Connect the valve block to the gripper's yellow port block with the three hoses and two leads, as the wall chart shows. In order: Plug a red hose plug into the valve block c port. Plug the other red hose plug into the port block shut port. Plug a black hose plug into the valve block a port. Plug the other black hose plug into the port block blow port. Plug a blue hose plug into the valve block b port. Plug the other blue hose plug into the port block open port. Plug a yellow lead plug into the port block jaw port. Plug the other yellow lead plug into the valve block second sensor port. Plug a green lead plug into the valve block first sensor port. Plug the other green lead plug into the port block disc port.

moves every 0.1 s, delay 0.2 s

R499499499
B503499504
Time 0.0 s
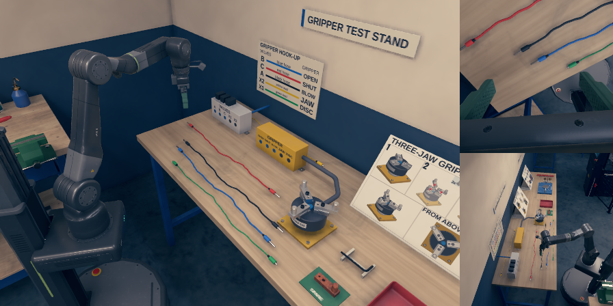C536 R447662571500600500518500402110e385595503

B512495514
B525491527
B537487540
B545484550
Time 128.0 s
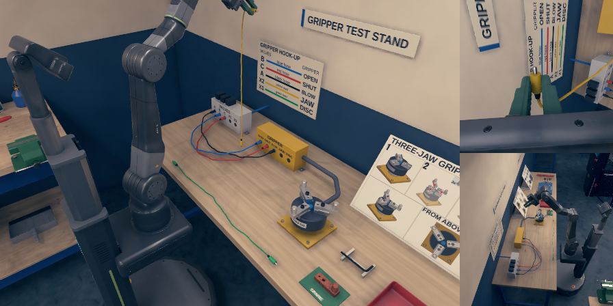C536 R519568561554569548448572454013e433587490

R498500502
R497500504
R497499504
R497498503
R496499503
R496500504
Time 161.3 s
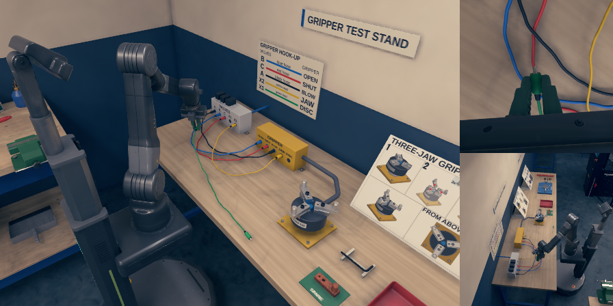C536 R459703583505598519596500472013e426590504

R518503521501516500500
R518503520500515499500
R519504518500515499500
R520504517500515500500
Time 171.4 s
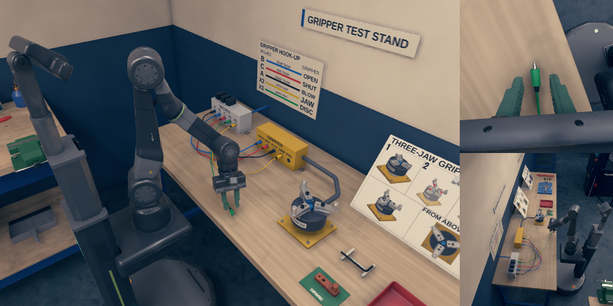C536 R497716464507598480405500469034e437586476

R500500501
R500501501500500500503
R500503500
R501505499500500500496
R501509499
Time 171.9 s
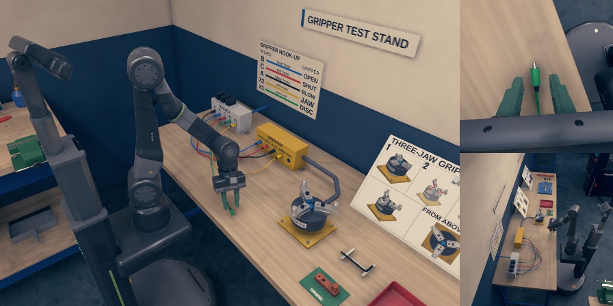C536 R497716464506598480405500469034e438586477

R501512500500499500490
R501511500
R500509499
R500506500
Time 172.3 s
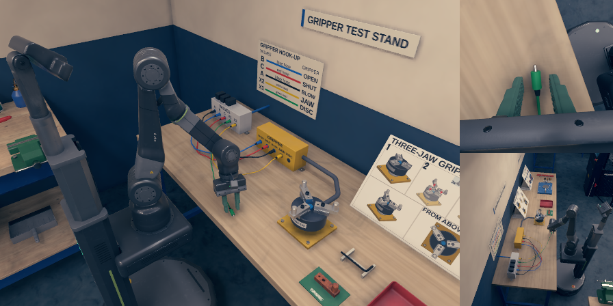C536 R498721464506598480405500468027e443588478

R499503500
hold
hold
R500500501500500500473
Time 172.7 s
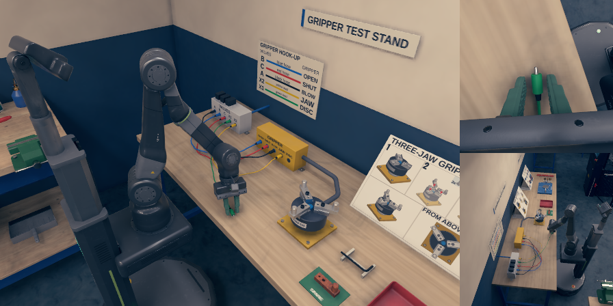C536 R498723463506598480405500468027e445588478

hold
hold
hold
hold
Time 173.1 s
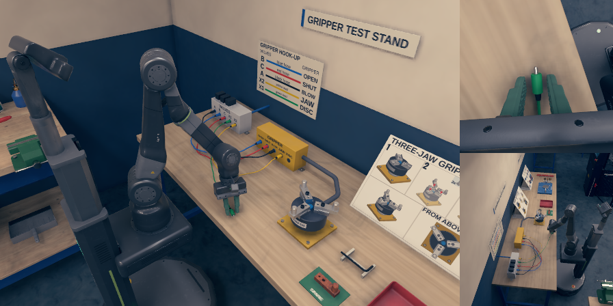C536 R498723464506598480405500468013e445588478

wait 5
R499500501
hold
hold
hold
R502493501500498500500
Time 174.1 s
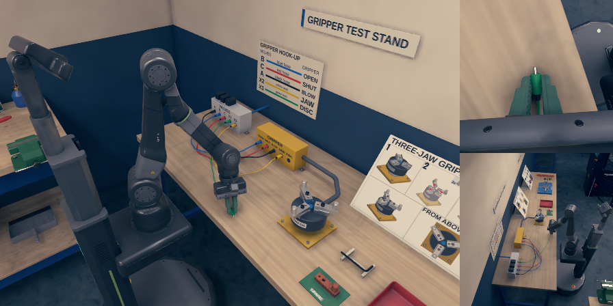C536 R498723464506598480405500468013e445588479

R505485503500495500500
R508478506500491500500
R511474508500488500500
R514477511500486500500
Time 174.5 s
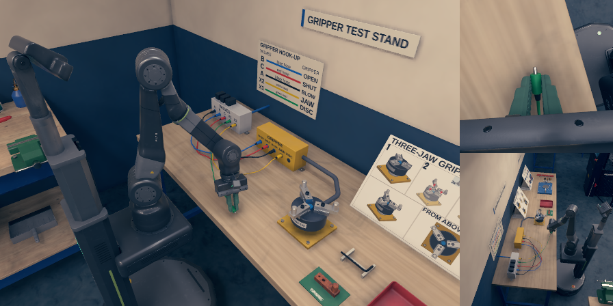C536 R500717465508598481408500460013e440587477

R515482514500485500500
R515485516500485500500
R514487517500485500500
R513489517500484500500
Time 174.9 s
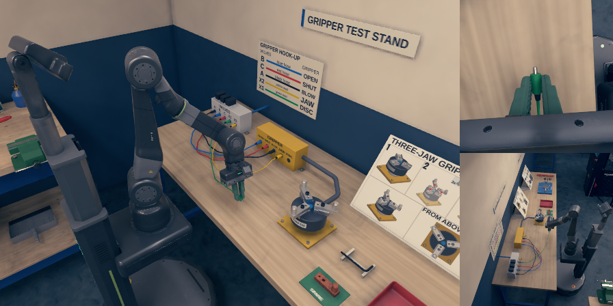C536 R507708471512598483419500441013e435586477

R513491517500484500500
R513494517500485500500
R513496517501485500500
R513497517501485500500
